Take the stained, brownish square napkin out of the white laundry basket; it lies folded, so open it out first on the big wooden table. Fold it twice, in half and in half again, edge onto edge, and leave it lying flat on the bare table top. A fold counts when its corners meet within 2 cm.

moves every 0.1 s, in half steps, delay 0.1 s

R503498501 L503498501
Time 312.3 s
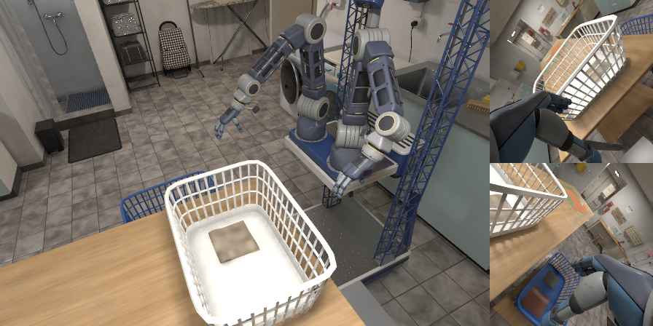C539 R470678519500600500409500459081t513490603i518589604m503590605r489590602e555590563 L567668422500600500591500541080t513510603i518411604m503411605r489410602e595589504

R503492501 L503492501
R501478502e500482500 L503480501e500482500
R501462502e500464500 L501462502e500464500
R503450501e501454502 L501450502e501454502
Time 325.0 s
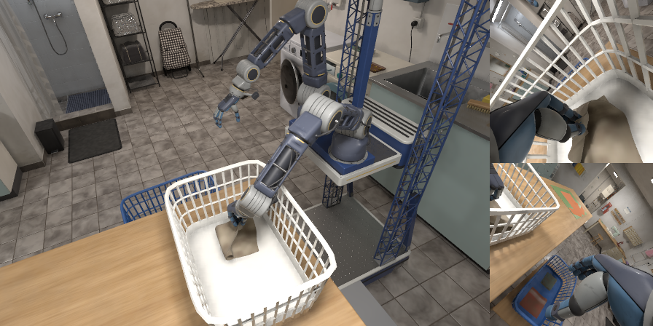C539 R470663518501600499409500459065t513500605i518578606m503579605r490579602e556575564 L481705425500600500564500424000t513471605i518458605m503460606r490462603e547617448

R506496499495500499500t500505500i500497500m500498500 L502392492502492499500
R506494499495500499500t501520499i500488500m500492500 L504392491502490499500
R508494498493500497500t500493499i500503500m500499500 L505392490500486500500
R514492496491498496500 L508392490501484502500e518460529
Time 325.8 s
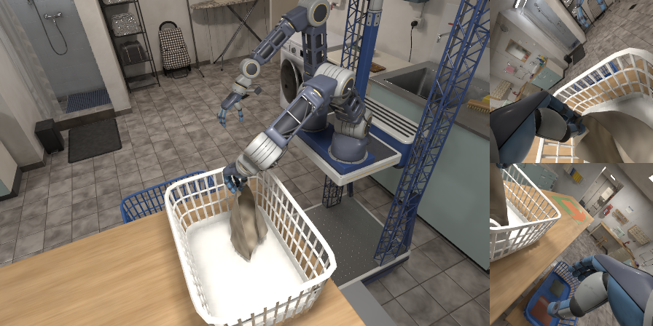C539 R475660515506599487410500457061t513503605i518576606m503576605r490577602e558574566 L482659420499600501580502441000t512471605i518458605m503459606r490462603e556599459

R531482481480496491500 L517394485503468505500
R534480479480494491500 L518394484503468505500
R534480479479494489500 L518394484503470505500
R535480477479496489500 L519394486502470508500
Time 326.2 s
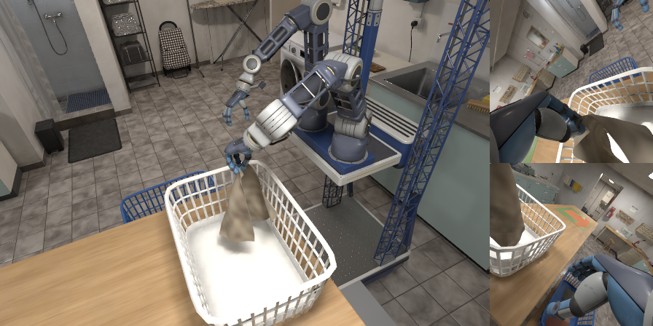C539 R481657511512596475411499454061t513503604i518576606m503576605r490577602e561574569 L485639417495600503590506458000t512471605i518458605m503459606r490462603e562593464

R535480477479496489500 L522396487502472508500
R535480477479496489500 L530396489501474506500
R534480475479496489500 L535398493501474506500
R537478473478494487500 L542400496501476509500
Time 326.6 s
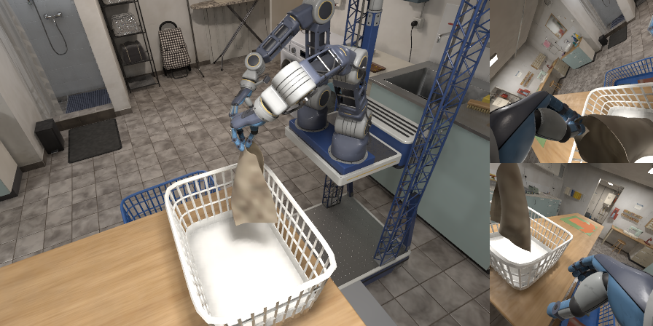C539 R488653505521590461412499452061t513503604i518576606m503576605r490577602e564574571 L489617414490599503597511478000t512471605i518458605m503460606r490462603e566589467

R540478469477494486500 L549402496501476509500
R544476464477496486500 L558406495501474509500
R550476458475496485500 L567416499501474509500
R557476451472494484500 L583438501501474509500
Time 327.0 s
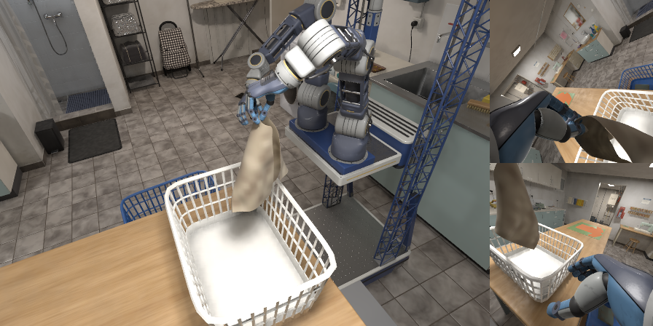C539 R497648498531580448414500449061t513503604i518576606m503576605r490577602e565574573 L499596412483599501598517496000t512471605i518458605m503459606r490462603e572585472

R564476443471494483500 L595460503500474507500
R564478440474496483500 L605476504499478505500
R559484443477496486500 L606486508499482505500
R550488451484498489500 L595492510500486504500
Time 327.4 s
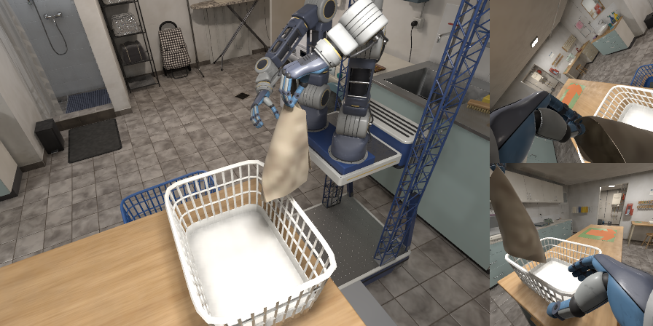C539 R511643484543561434416500445061t513503604i518576606m503576605r490577602e566574574 L521586413477597496596523516000t512471605i518459605m503460606r490462603e583578483

R541490459488498491500 L582494511499490503500
R534492468490498495500 L568496508498494501500
R527494474492498495500 L556496508500496500500
R519496481495500496500 L539498507500496500500
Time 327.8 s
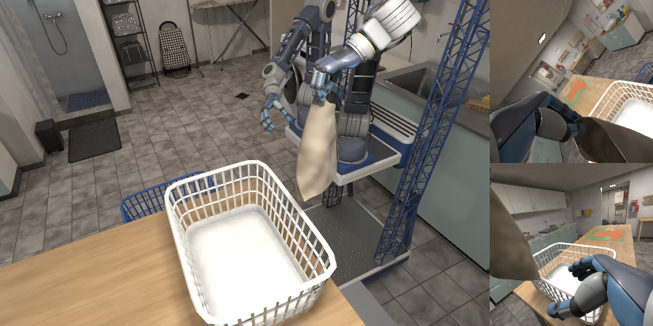C539 R519641475547553430417500444061t513503604i518576606m503576605r490577602e566574572 L537585414475597494594525522000t512471605i518458605m503460606r490462603e590575493

R513496487496500498500 L526498505
L514498503
R504498500497500499500
L504498502
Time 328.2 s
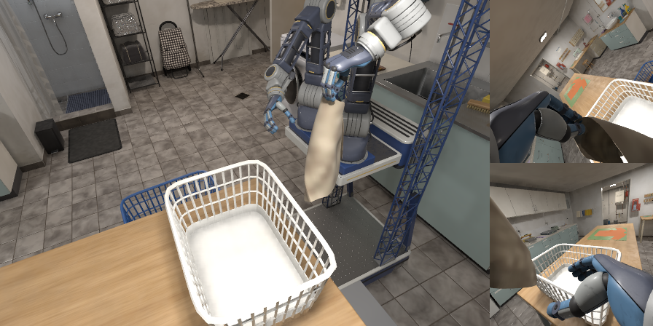C539 R521640473548550429417500444061t513503604i518576606m503576605r490577602e565574571 L541585415475597494594525524000t512471605i518458605m503460606r490462603e591575495

hold
hold
hold
R502498503
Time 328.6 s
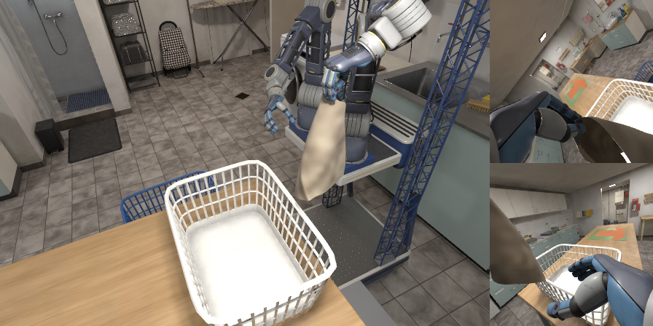C539 R522640472549550428417500444061t513503604i518576606m503576605r490577602e565574571 L542585415475597494594525524000t512471605i518458605m503460606r490462603e592575496

R503496505
hold
hold
hold
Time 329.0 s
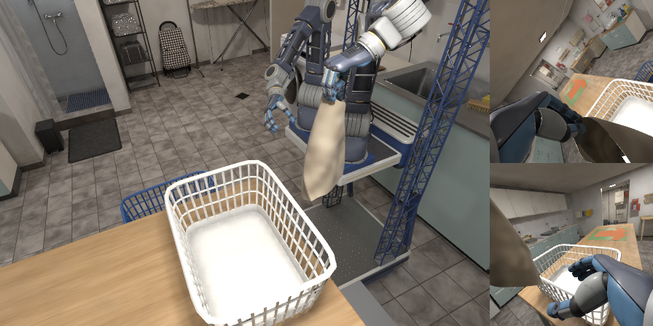C539 R522640473548550428417500444061t513503604i518576606m503576605r490577602e565574572 L542585415475597494594525524000t512471605i518458605m503460606r490462603e591575495

hold
hold
hold
hold
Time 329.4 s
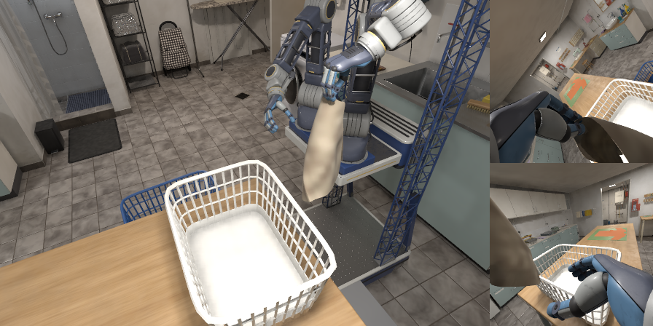C539 R522640473548550428417500444061t513503604i518576606m503576605r490577602e565574572 L542585415475597494594525524000t512471605i518458605m503460606r490462603e591575495

hold
hold
hold
hold
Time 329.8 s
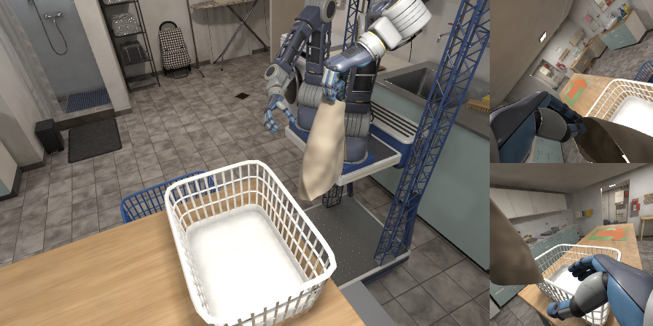C539 R522640473548550428417500444061t513503604i518576606m503576605r490577602e565574571 L542585415475597494594525524000t512471605i518458605m503460606r490462603e591575495

hold
hold
hold
hold
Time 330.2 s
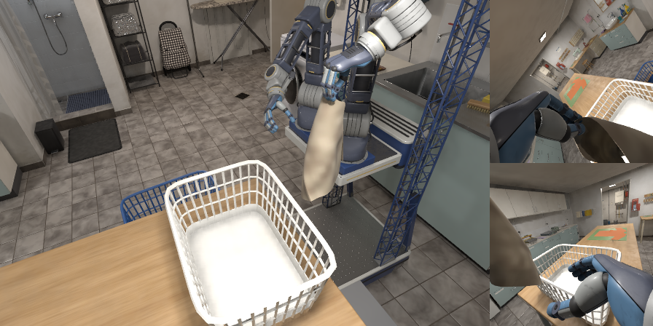C539 R522640473548550428417500444061t513503604i518576606m503576605r490577602e565574571 L542585415475597494594525524000t512471605i518458605m503460606r490462603e591575495

hold
hold
hold
hold
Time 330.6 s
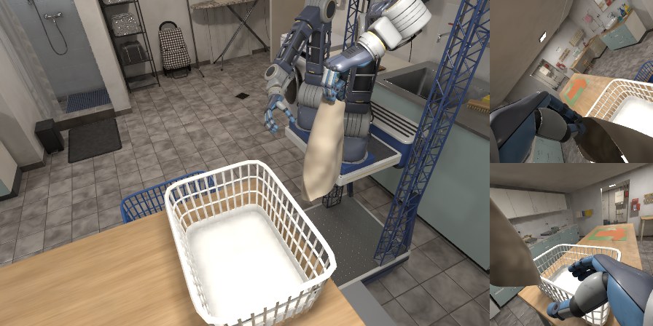C539 R522640473548550428417500444061t513503604i518576606m503576605r490577602e565574571 L542585415475597494594525524000t512471605i518458605m503460606r490462603e591575495

hold
hold
hold
hold
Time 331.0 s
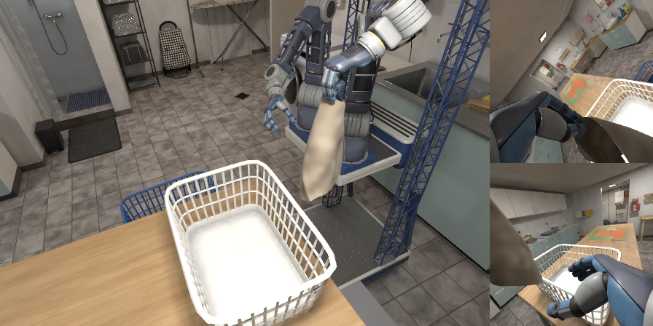C539 R522640473548550428417500444061t513503604i518576606m503576605r490577602e565574571 L542585415475597494594525524000t512471605i518458605m503460606r490462603e591575495

hold
hold
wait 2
R501500497499500498500t500511500i500492500m500489500r500490500 L501498502500494500500
R500502493496500498500t500512500i500490500m500488500r500488500 L497496502500486500500
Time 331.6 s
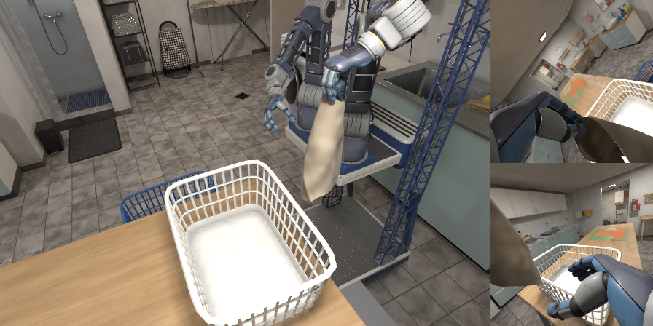C539 R522640473548550428417500444061t513503604i518576606m503576605r490577602e565574571 L542585415475597494594525524000t512471605i518458605m503460606r490462603e591575495

R498502489493498497500i500491500m500493500 L494494501500478500500
R496502486492498495500t500503500i500497500m500496500r500495500 L492494502498472501500
R494502483491500494500t500502500i500498500 L490494503498466501500
R494502478491500494500t500513498i500492499m500494499 L490494503500462500500
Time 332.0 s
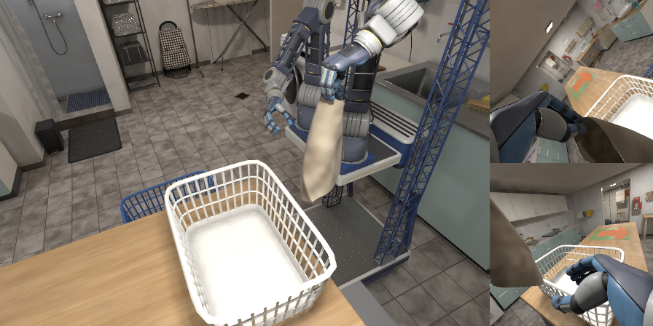C539 R521641471550547427418500443040t513513605i518567606m503566605r490566602e563574568 L540585415476597491590525535000t512471605i518459605m503460606r490462603e592574500

R494504478489498493500t500504499i500495499m500498499 L488494503500462500500
R494506478489498493500t500498500i500500499m500501500 L488494503500462500500
R492504479490500492500i500503500 L488492503498462501500
R494504478490500492500 L488492503500460500500
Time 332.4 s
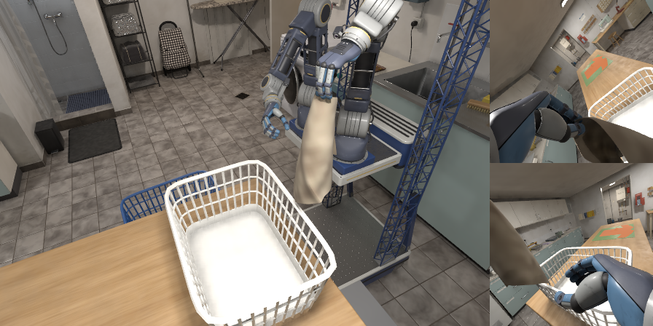C539 R519642465553537424418500443031t513519604i518562605m503563605r490565602e558575561 L537584415480597484575525561000t512470605i518458605m503460606r490462603e594574507

R494504478489500493500 L488492503500460500500
R494504478489500493500 L487492501498460501500
R494504478490500495500 L488494500498460501500
R494504478490498495500 L489494502500460500500
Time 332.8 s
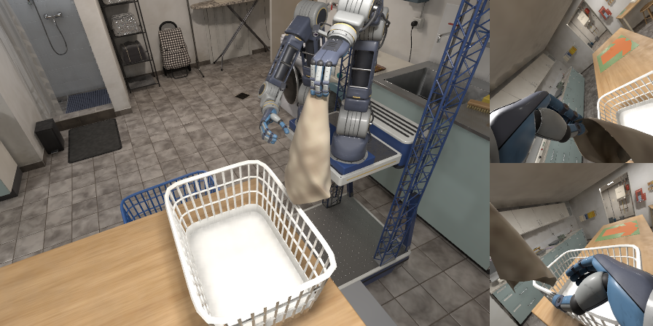C539 R517643460555529422418500442037t513515604i518564605m503564605r490565602e554576554 L534583415485597479555526580000t512470605i518458605m503460606r490462603e593574510

R494504478489498493500 L488494503500460500500
R494504478490500492500 L487494501500462500500
R494504478490500492500 L487494501501462502500
R494504478489500493500 L487492501501460502500
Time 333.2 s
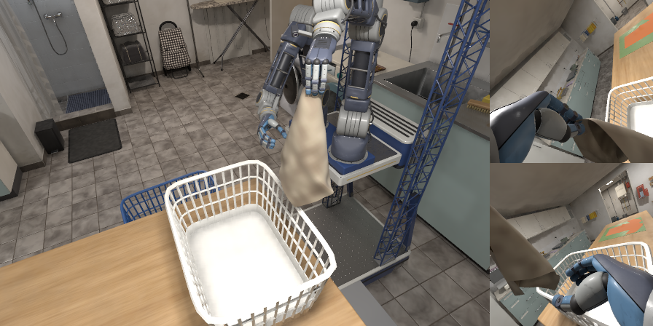C539 R515644455557520420419500442037t513515604i518564605m503564605r490565602e549579548 L531582414492597475530526592000t512470605i518459605m503460606r490462603e591574508

R494506478489500493500 L488492503500460500500
R494504478489498493500 L489494502500462500500
R496502481491498494500 L489494502498466501500
R497504483492500495500 L491496501500470500500
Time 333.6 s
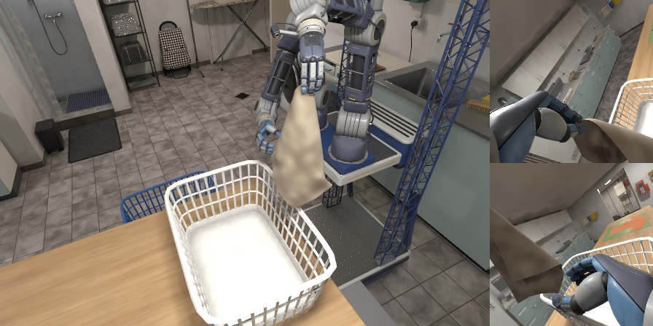C539 R514645450559510420419500441037t513515604i518564605m503564605r490565602e544582541 L528581414499597475502525597000t512470605i518459605m503460606r490462603e587574502

R499502487493500497500 L494496501500476500500
R499500491495500496500 L496496500500482500500
R500500496 L497496502500488500500
R499500498 L499498503500494500500
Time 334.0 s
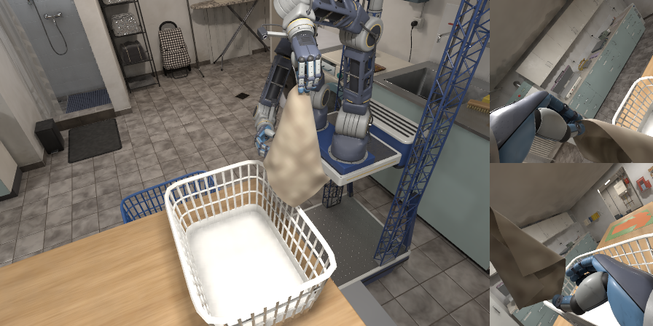C539 R513645447559505419419500441037t513515604i518564605m503564605r490565602e542584537 L526580414503597475484526595000t512470605i518458605m503460606r490462603e582576495

R500498500 L501500502
hold
hold
L503498501500498500500
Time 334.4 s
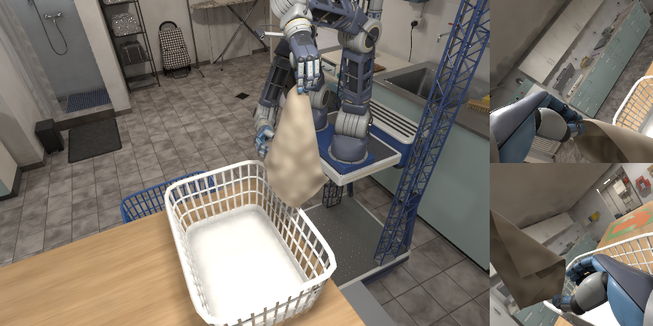C539 R512645446559504419419500441037t513515604i518564605m503564605r490565602e542584537 L526580414504597475481526595000t512470605i518458605m503460606r490462603e581576494

hold
L502498503500500500500
hold
hold
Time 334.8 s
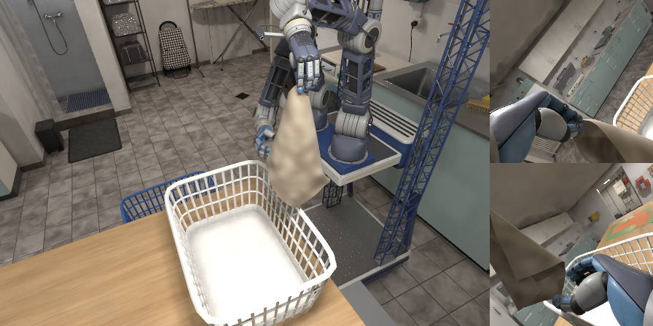C539 R512645446559504419419500441037t513515604i518564605m503564605r490565602e542584537 L526580414505597475481526595000t512470605i518459605m503460606r490462603e581576494

hold
hold
hold
hold
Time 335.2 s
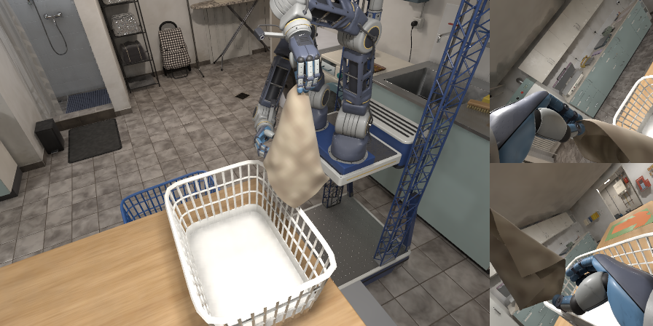C539 R512645446559504419419500441037t513515604i518564605m503564605r490565602e542584537 L526580414504597475481526595000t512470605i518458605m503460606r490462603e581576494

hold
hold
hold
hold
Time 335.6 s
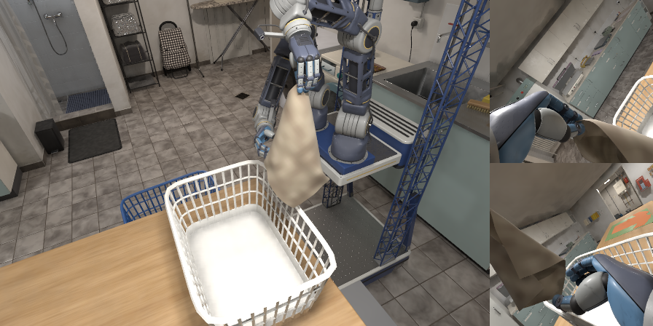C539 R512645446559504419419500441037t513515604i518564605m503564605r490565602e542584537 L526580414504597475481526595000t512470605i518459605m503460606r490462603e581576494

hold
hold
hold
R505498492495494496500
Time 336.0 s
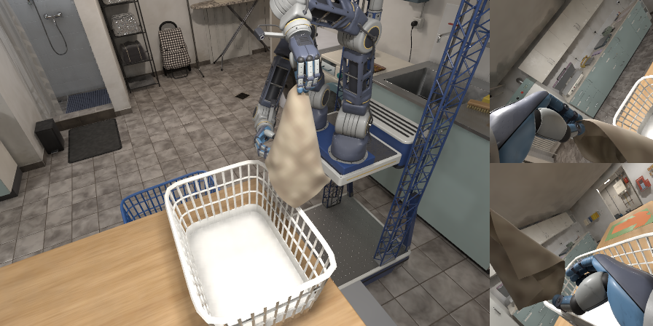C539 R512645446559504419419500441037t513515604i518564605m503564605r490565602e542584537 L526580414504597475481526595000t512470605i518459605m503460606r490462603e581576494

R508498483489488493500
R514498473487482489500 L503498501
R519496465485480486500
R522494459485480486500
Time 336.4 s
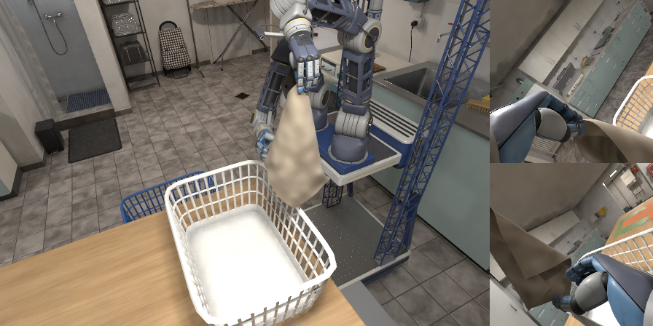C539 R514645443565496424424500435037t513515604i518564605m503564605r490565602e538587533 L526580414504597475481526595000t512470605i518459605m503460606r490462603e581576494

R526494454486484488500e487530459
R534492456490488492500
R537490461494492494500
R536488471496496498500
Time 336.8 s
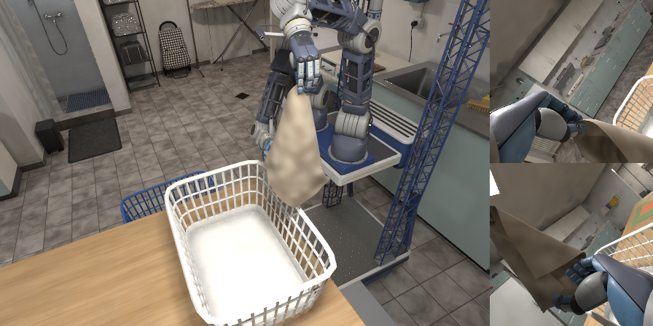C539 R520644433573483434433500426037t513515604i518564605m503564605r490565602e535593525 L526580414504597475481526595000t512470605i518459605m503460606r490462603e581576494

R531490479497498499500
R524492485499498498500
R516496492
R510496497
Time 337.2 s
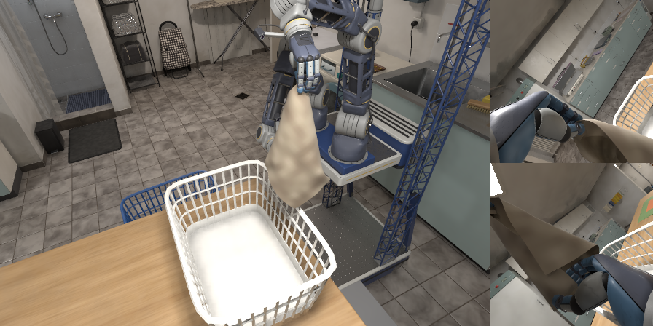C539 R526642428575480436435500424037t513515604i518564605m503564605r490565602e537593523 L526580414504597475481526595000t512470605i518459605m503460606r490462603e581576494

hold
hold
R504498502
Rt500505500i500495500m500495500r500495500
hold
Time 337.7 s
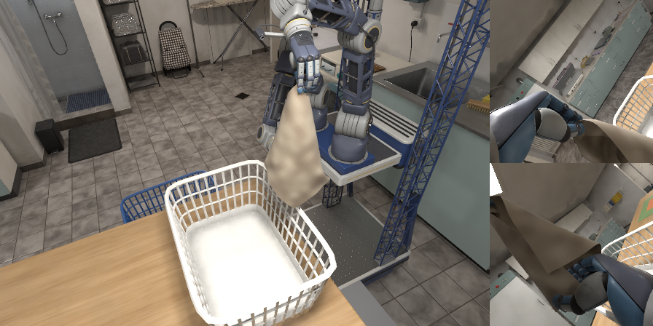C539 R527642427574480436435500424037t513515604i518564605m503564605r490565602e537593523 L526580414504597475481525595000t512470605i518459605m503460606r490462603e581576494

Rt500505500m500495500r500495500
R501498502t500504500i500495500m500495500r500495500
Rt500504500m500495500r500495500
Ri500495500m500495500r500494500
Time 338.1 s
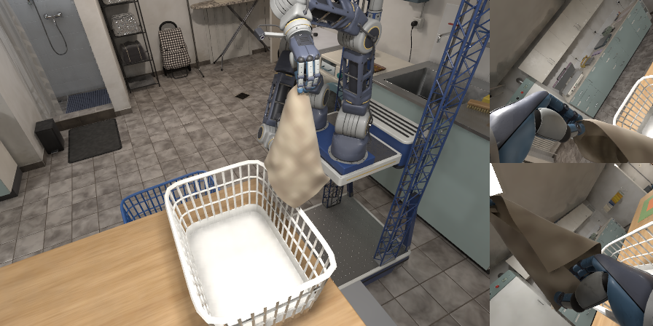C539 R527642427575480436435500424026t513520604i518559605m503558605r490558602e537593523 L526580414504597475481526595000t512470605i518459605m503460606r490462603e581576494

Rt500504500i500495500m500495500r500494500
Rt499504500i500495500m500495500r500494500
Rt499504500i500495500m500495500r500494500
Rt500504500i500495500m500495500r500494500
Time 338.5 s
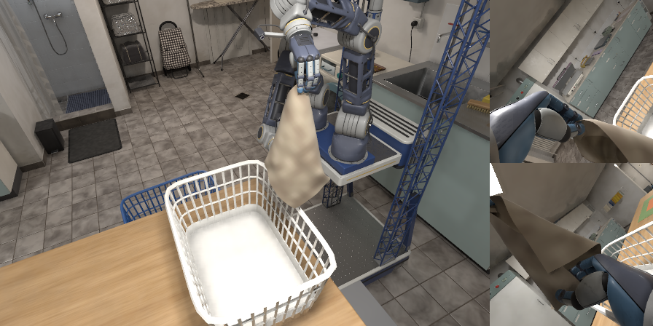C539 R527642427574480436435500424015t513524604i518552605m503552605r490551602e537593523 L526580414504597475481526595000t512470605i518459605m503460606r490462603e581576494

Rt500504500i500495500m500495500r500494500
Rt500505500i500495500m500495500r500494500
Rt500505500i500495500m500494500
Rt500505500i500494500m500494500r500494499
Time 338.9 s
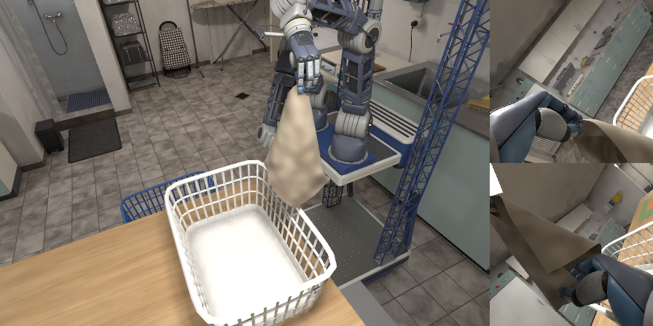C539 R527642427574480436435500424005t513529604i518547606m503546606r489544603e537593523 L526580414504597475481526595000t512470605i518459605m503460606r490462603e581576494

Rt500505500i500494499m500494500
Rt500506500i500494498m500495499
Rt500507499r500499500
Rt501510497i499493498m500495498
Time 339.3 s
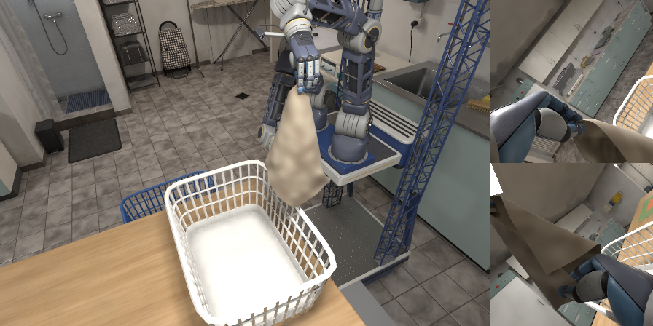C539 R527642427574480436435500424000t512531606i518543606m503542607r489538602e537593523 L526580414504597475481526595000t512470605i518459605m503460606r490462603e581576494

Rt501516494i498490496m501493497
Rt502521492i498487495m501492496
Ri499488495
hold
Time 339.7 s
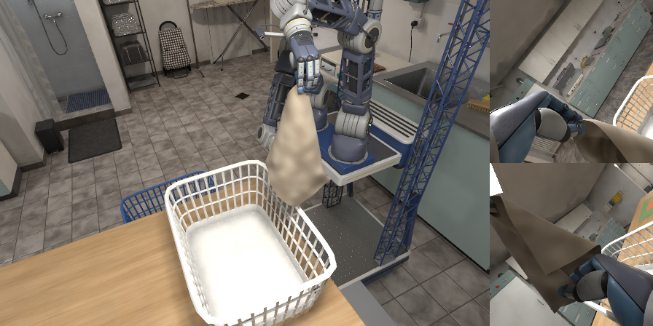C539 R527642427574480436435500424000t512530606i517541605m503541607r489538602e537593523 L526580414504597475481526595000t512470605i518459605m503460606r490462603e581576494

hold
hold
hold
hold
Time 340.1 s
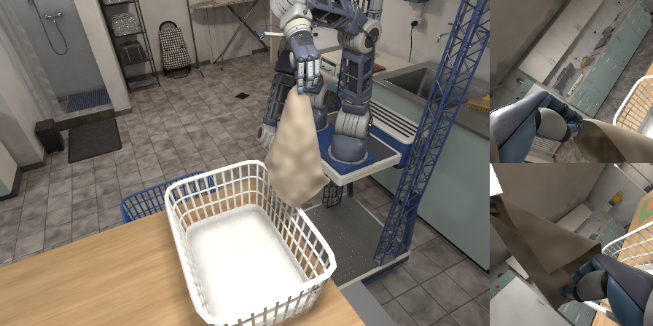C539 R527642427574480436435500424000t511531606i514541605m502540606r489538602e537593523 L526580414504597475481526595000t512470605i518459605m503460606r490462603e581576494

hold
hold
hold
hold
hold
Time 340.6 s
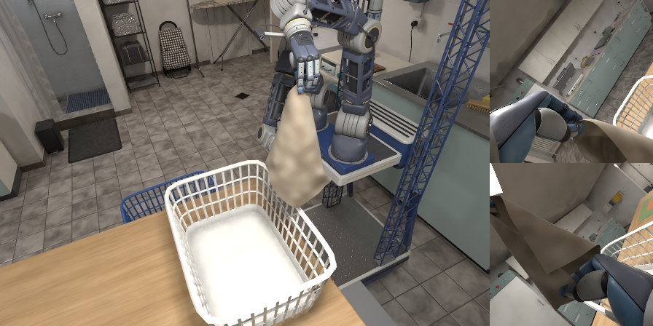C539 R527642427574480436435500424000t511531606i514541605m502540607r489538602e537593523 L526580414504597475481526595000t512470605i518459605m503460606r490462603e581576494

hold
hold
hold
hold
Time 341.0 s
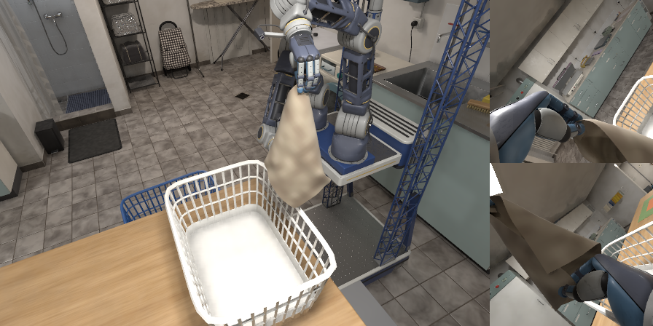C539 R527642427574480436435500424000t511531606i514541605m502540606r489538602e537593523 L526580414504597475481526595000t512470605i518459605m503460606r490462603e581576494

hold
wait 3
Le494500506
hold
Le492500510
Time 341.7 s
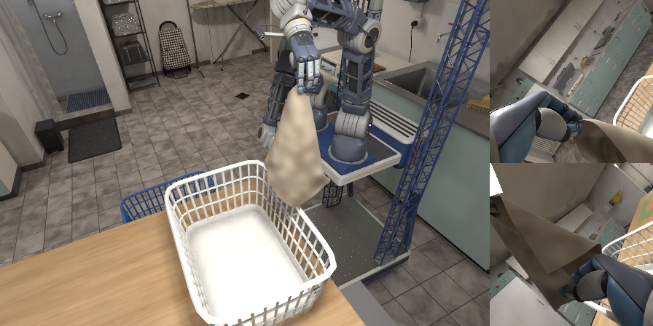C539 R527642427574480436435500424000t511531606i514541605m502540607r489538602e537593523 L526580414504597475481525595000t512470605i518459605m503460606r490462603e581576495

hold
Le492500510
hold
hold
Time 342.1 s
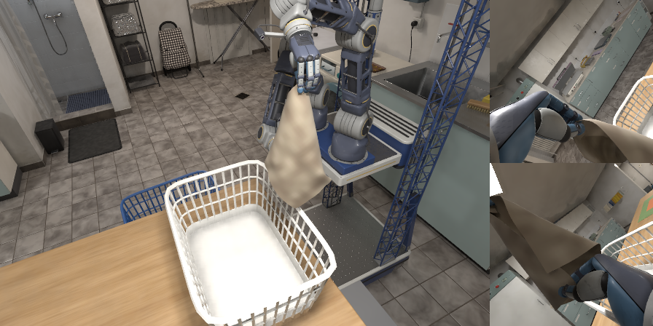C539 R527642427574480436435500424000t511531606i514541605m502540607r489538602e537593523 L526580414504597475481525595000t512470605i518459605m503460606r490462603e579576496

Le491500508
hold
Le490500511
hold
